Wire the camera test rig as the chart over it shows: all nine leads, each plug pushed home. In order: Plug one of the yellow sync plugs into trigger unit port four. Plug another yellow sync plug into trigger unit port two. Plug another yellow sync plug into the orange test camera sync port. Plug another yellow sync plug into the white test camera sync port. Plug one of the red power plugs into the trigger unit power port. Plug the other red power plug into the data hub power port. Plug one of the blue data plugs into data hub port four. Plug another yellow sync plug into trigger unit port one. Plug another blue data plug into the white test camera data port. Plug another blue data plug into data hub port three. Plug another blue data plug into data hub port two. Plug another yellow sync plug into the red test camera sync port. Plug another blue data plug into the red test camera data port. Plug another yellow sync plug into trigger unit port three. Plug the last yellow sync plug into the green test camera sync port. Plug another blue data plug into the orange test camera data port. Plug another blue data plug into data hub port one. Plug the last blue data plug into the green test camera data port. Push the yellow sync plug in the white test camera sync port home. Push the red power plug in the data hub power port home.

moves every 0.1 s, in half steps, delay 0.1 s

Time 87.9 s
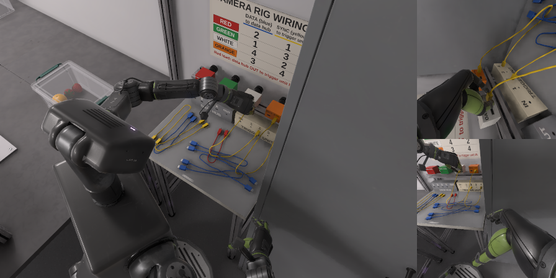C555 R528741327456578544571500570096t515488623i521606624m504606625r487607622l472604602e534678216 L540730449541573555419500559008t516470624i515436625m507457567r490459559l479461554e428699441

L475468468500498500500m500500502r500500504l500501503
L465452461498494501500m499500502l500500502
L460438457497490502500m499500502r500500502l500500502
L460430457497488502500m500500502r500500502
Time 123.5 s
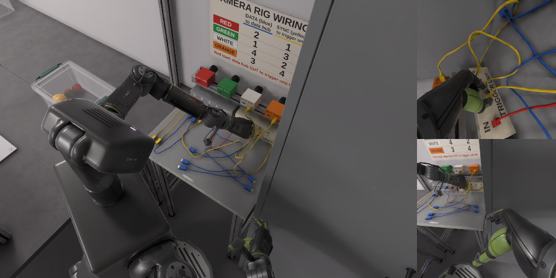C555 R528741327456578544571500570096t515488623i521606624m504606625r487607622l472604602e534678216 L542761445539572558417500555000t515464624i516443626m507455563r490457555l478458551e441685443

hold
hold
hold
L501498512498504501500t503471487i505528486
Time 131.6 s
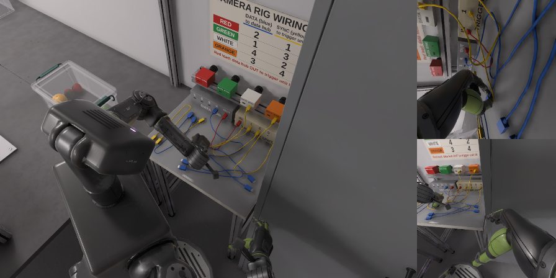C555 R529741327456578544571500570096t515488623i521606624m504606625r487607622l472604602e534678216 L485771427450579535442500419001t515466623i517444623m506456570r490460563l479460557e437708435

L498482504m500500497l500500498e501486509
L505468504500508500500t502480493i500519492m500500497r500500497l500500498
L511458505502514499500t502488496i497513495m500500497r500499497l500499498
L507470503502510499500t502495499i496507497m500500497l500499498
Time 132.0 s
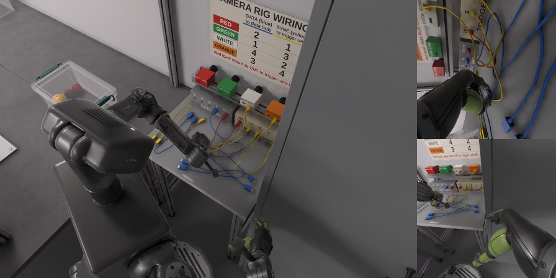C555 R529741327455578544571501570096t515488623i521606624m504606625r487607622l472604602e534678216 L485768428451579537440499420000t514462622i521443624m507456567r490460560l479460554e437706436

Lt503495499i497509497r500499498l500499498
Lm500499498r500499498l500499498
hold
hold
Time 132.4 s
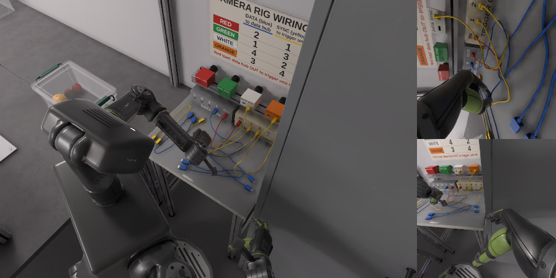C555 R528741327456578544571500570096t515488623i521606624m504606625r487607622l472604602e534678216 L486764428453579539436500423000t514463623i516443625m507456564r490459557l478459552e437704437

L499498498t501492498i501509497r499498500
L503490500497504502500
L507476503493508505500
L515468507489514508500
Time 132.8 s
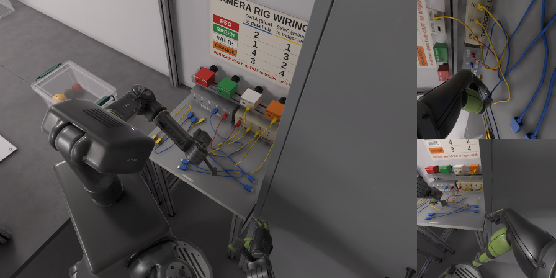C555 R529741327456578544571500570096t515488623i521606624m504606625r487607622l472604602e534678216 L487763428452579539436499424000t515463623i516443625m507455563r490457556l478458551e437703438

L522468507481522515500
L529472507479528522500
L535472508478534528500
L536470506477538533500
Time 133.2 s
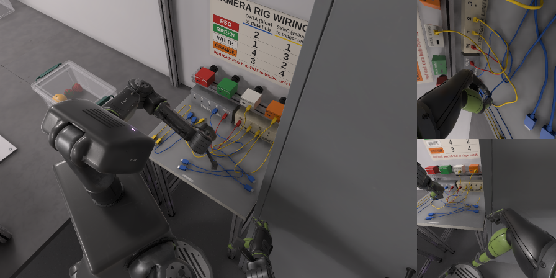C555 R528741327456578544571500570096t515488623i521606624m504606625r487607622l472604602e534678216 L491757430449578537426482435000t515463623i516443625m507455563r490457556l478458551e437698440

L537468504476540536500t501491497i502512496
L537470504479542537500t501488496i502514495
L537470504483542539500t502486495i503516494e548468496
L536468502487540541500t502483494i503518492
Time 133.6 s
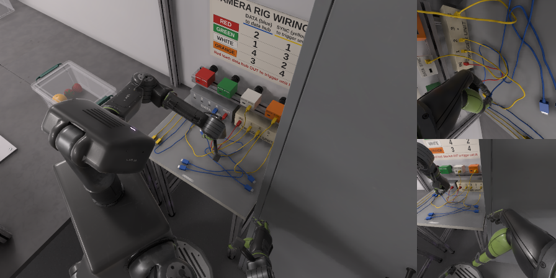C555 R529741327456578544571500570096t515488623i521606624m504606625r487607622l472604602e534678216 L499751431441569541419453465000t515463623i516443625m507455563r490457556l478458551e443691441

L534468503490540541500t502481493i504521491
L534470503493542542500t502480492i505524489
L534470503495542542500
L533470501499542544500i505525488
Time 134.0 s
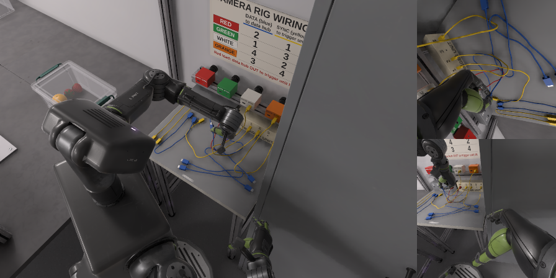C555 R529741327456578544571500570096t515488623i521606624m504606625r487607622l472604602e534678216 L506745432436556553430429490000t515461623i516442625m507455563r490457556l478458551e456686438

L533472501504542544500
L531472503507540541500e562466464
L531472503510540542500e565450460
L531472505512540538500e559456459
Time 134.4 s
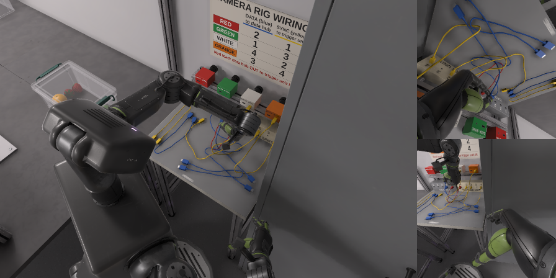C555 R529741327456578544571500570096t515488623i521606624m504606625r487607622l472604602e534678216 L515737434442531575461408508000t516461623i516442625m507455563r490457556l478458551e470681430

L529478509514538534500e542476463
L525482519512530528500
L525492529508520519500t500484493i504523489r500500499
L524500534505512511500t499491497i503516494
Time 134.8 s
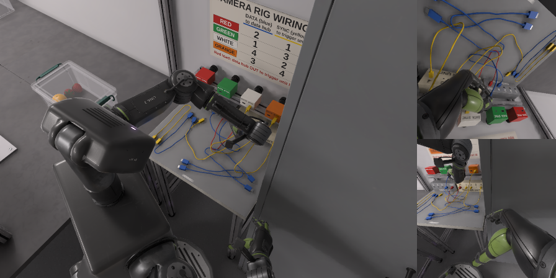C555 R529741327456578544571500570096t515488623i521606624m504606625r487607622l472604602e534677216 L523731436460510591489401506000t516461623i516442625m507455563r490457556l478458551e480674423

L522500536506510508500t499495498i502513495
L521502537505508507500t499492497i501516493
L522502536503508505500t500488495i502518492
L519500531503508505500t500490496i502515494
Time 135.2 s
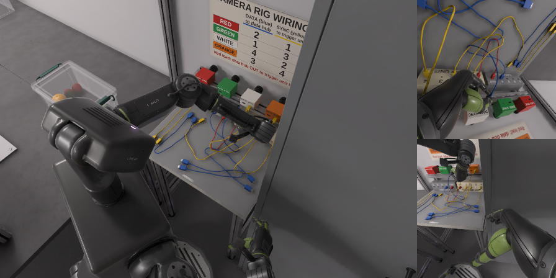C555 R529741327456578544571500570096t515488623i521606624m504606625r487607622l472604602e534678217 L529732444466503594497400502000t515462623i517443625m507455563r490457556l478458551e482675419

L510500522502506503500t501487495i503517493
L505500514503504500500t502487496i503515494
Lt501492498i501510496
Lt501491498i501512496
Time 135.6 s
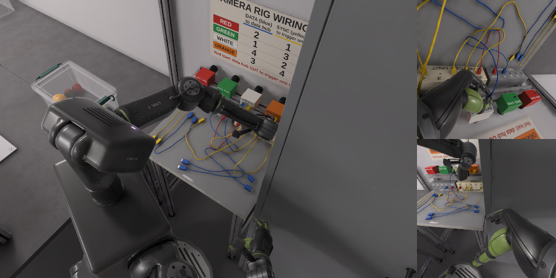C555 R529741327456578544571500570096t515488623i521606624m504606625r487607622l472604602e534678216 L532732449470500595500400500000t515462623i517443625m507455563r490457556l478458551e484676417

Lt501488496i502515494
Lt501485495i503517493
Lt501483493i503520491
L492498499498498497500t501480491i504524489
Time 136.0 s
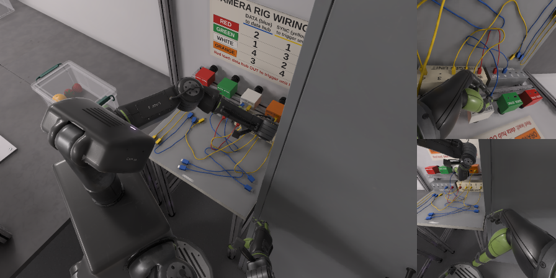C555 R529741327456578544571500570096t515488623i521606624m504606625r487607622l472604602e534678217 L533732449471500596500400500000t517461623i517442625m507455563r490457556l478458551e484677417

L486498490495496493500t501479491i505525489
L475498478491494487500t500486495i504519493
L463500468485492479500t499494498i502513496
L457502467482486471500t499492498i502514495
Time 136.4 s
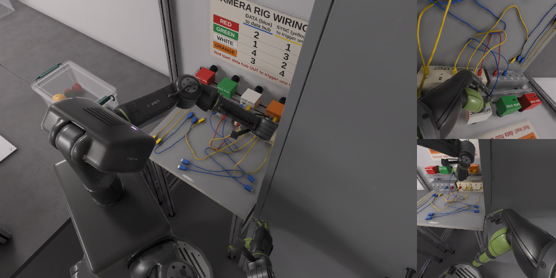C555 R529741327455578544571500570096t515488623i521606624m504606625r487607622l472604602e534678217 L530732447468505595494400504000t517459623i516442626m507455563r490457556l478458551e481675421

L457506474480478465500t499492497
L460512484478472462500t500492497i501510496
L461518493479470459500t501490496i502511495r500500501
L460520499482468457500t499501502i500501501m500501512r500503510l501503509
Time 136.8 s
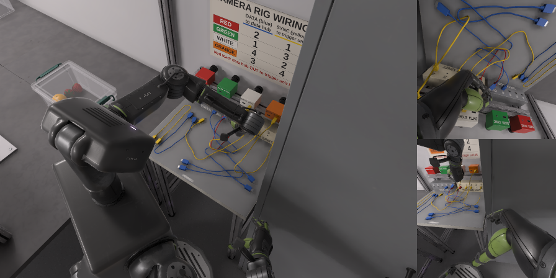C555 R528741327456578544571500570096t515488623i521606624m504606625r487607622l472604602e534678216 L521735441459528587468406515000t516458623i517448624m507455563r490457556l478458551e470675431

L460520501483466455500e427506542
L460520501487466453500t499500502
L457520501488466452500t500496499i500505499m500500502
L457522501491468452500t501485494i502515494m500500498r500499499l500499498
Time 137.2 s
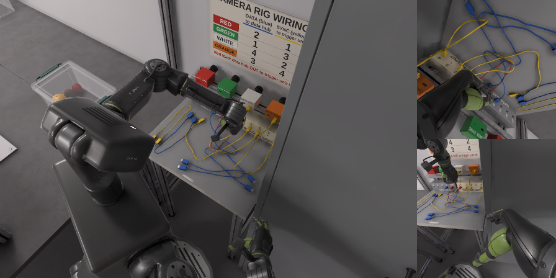C555 R529741327456578544571500570096t515488623i521606624m504606625r487607622l472604602e534677216 L514740440454550573439422515000t515460625i517447626m507457573r490460565l479461559e455676440

L458522500493468456500t503476489i505525488m500500497r500500497l501500497
L463524499497470461500t503475488i505526487m500500497r500500497l501500497
L471524501499470467500m500500497r500500497l501499497
L478524500501472473500m500500497r500500497l501499497
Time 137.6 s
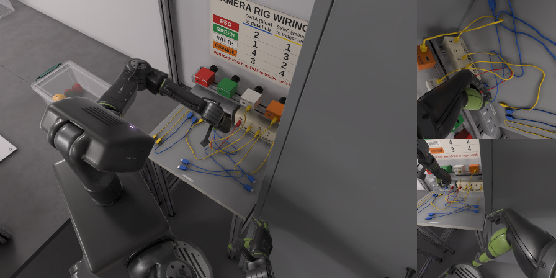C555 R528741327456578544571500570096t515488623i521606624m504606625r487607622l472604602e534678217 L504747439459571557413452498000t515458624i517449625m507456572r490460563l479461557e437680445

L481524501501472477500m500500497
L484524501503474476500m500500497r500499497l500500498
L484524501504474478500m500500497l500500498
L481524501504472478500m500500497r500499497l500500498
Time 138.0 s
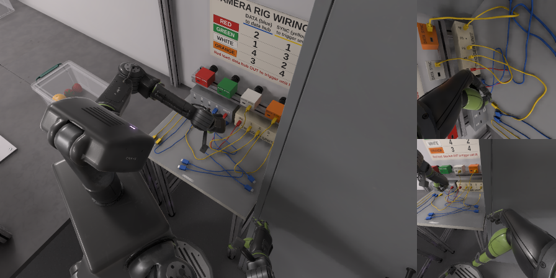C555 R529741327456578544571501570096t515488623i521606624m504606625r487607622l472604602e534678217 L501752439463578550407470479000t514457624i517449625m507456568r490460560l479460554e431685445

L481524501506474477500m500500497l500499498
L481524501508474477500r500499498e492518496
L481526501510474479500m500499498l500499499
L484528501509476481500r500499499l500499499
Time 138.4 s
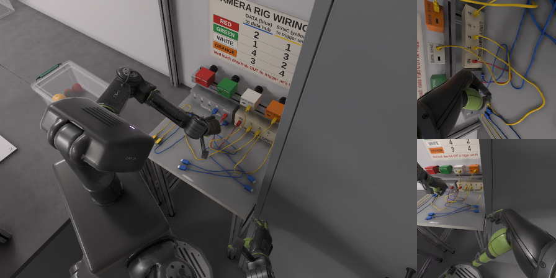C555 R528741327456578544571500570096t515488623i521606624m504606625r487607622l472604602e534678217 L497758440467583546410487459000t514457624i517449625m507456564r490459557l479459552e428689444

L487530502507478485500m500499499r499499499
L490528502506482491500
L494522502504490495500
L497512502502496499500r500499500
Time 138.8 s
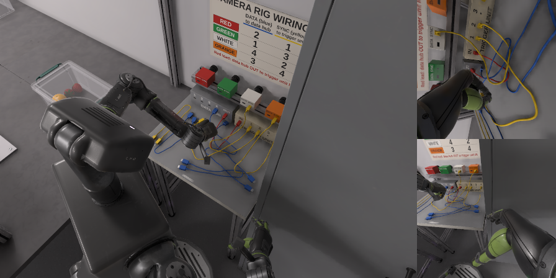C555 R528741327456578544571500570096t515488623i521606624m504606625r487607622l472604602e534678217 L495764440469584545416499445000t514457624i517449625m507455563r490458556l478458551e428695442

hold
L499500498
hold
hold
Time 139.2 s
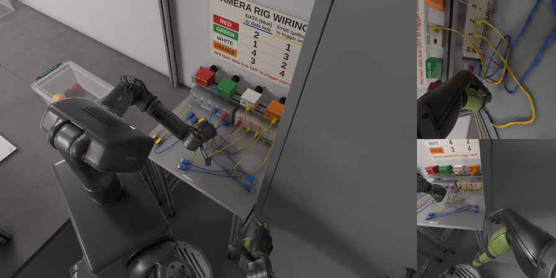C555 R528741327456578544571500570096t515488623i521606624m504606625r487607622l472604602e534678217 L494767441468584545418500442000t514457624i517449625m507455563r490457556l478458551e429696442

L497484500500506500500t503479491i504522489m500500501l500500501
L498470501500512503500t502493497i501508496m500501505r500500503l501502502
L500454503501522504500t501509500i499492499m500501509r500504506l501502505
L501444504501532504500t501514501i498486500m500499507r500504507l501502507
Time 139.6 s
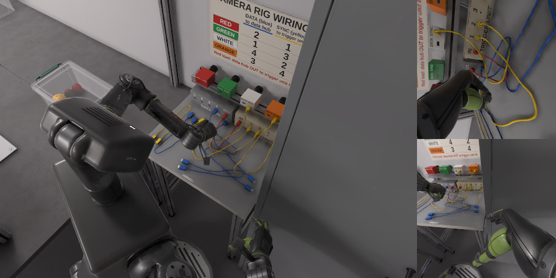C555 R528741327456578544571500570096t515488623i521606624m504606625r487607622l472604602e534678217 L494764441470583546416499446000t514457624i517448625m507456564r490457557l478459551e427694442

L505454507500540507500m500500503r500502506l500501506
L510468508502546510500m500500502r500500504e468462510
L516480509505550511500t500503500e476466507
L519488509505554511500m499500502
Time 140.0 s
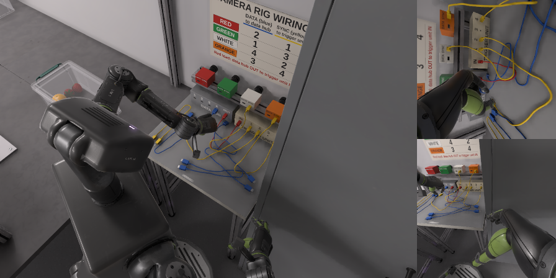C555 R528741327456578544571500570096t515488623i521606624m504606625r487607622l472604602e534678217 L496755442480581555404494473010t515470625i515435625m507456571r490460565l478461559e420686445

L520490511505556511500l501500501
L521490512507554510500m500500501
L520492511509554509500m500501501
L520494511510554508500
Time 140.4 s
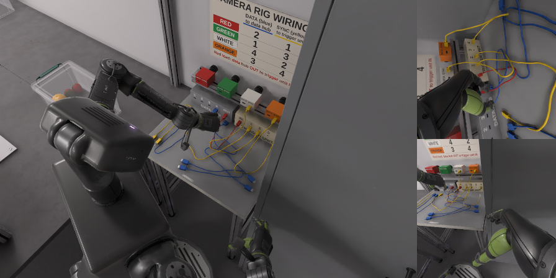C555 R528741327456578544571500570096t515488623i521606624m504606625r487607622l472604602e534678217 L502752445497577563402486513011t515471624i515435625m506456573r490460566l479461560e415681446

L528502515509548506500
L534514518508540504500
L537520521508534504500e532490504
L535522522507528503500
